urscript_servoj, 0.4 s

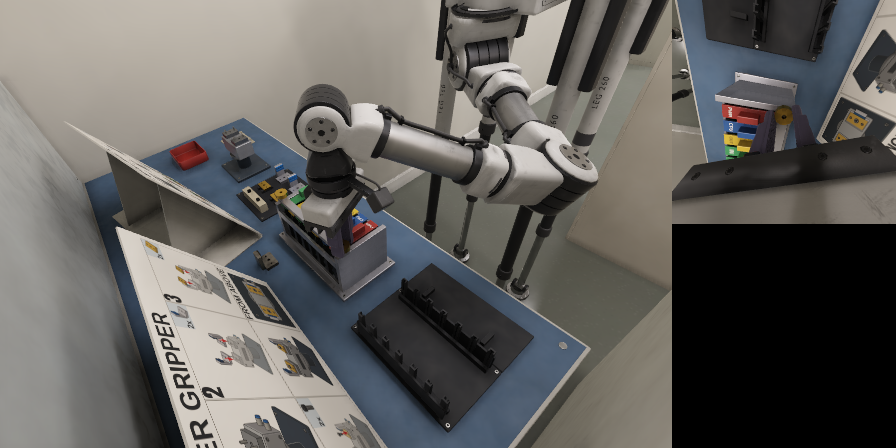R joints -58 79 66 102 -83 -115 28, 729 103 130, 0 0 -100, 92 39 0, 24. Torso joints 630. Base. Camera 940 423 535, -39 -62 -68, -77 62 -12
servoj([-1.0140, 1.3746, 1.1548, 1.7760, -1.4478, -2.0157, 0.4806])
rq_move(200)
set_torso([0.630])
set_base([0.000, 0.000, 0.0000])

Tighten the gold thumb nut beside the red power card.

servoj([-1.0164, 1.3790, 1.1598, 1.7808, -1.4464, -2.0111, 0.7039])
rq_move(214)
set_base([0.000, 0.000, -0.0001])
